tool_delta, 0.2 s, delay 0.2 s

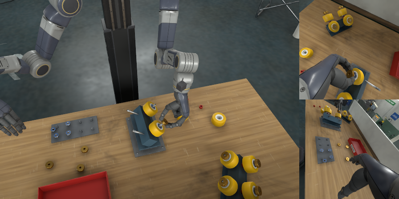R -515 717 506, 0 100 0, 86 0 -51, 96, tips 15 -12 123, 21 106 124, 4 106 125, -13 107 122, -28 104 102. L 59 731 516, -68 71 -18, -71 -57 41, 21, tips 15 -29 124, 23 -63 125, 6 -66 126, -10 -43 56, -22 -42 51. Base. Camera 870, 0 76 65, 100 0 0

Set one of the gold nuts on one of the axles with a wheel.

R500500500 L501499504501499500485t500483495i499507498m500509497r500500500l500500500 B500500500
